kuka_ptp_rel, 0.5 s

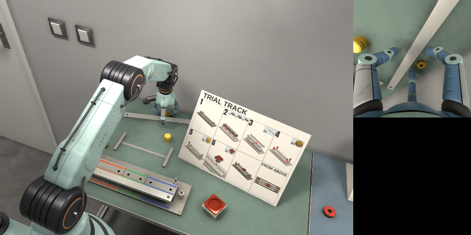R joints 4 56 64 0 55 -18, 638 -48 32, 0 0 -100, 97 24 0, 66, tips 0 -41 146, 35 21 147, -35 21 146. Torso joints 312. Base. Camera -270 -376 1011, 67 20 -71, 34 -94 6

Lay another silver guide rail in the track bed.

PTP_REL {A1 0.05, A2 1.10, A3 -0.52, A4 0.01, A5 -0.57, A6 -0.07}
GRIP(65.9)
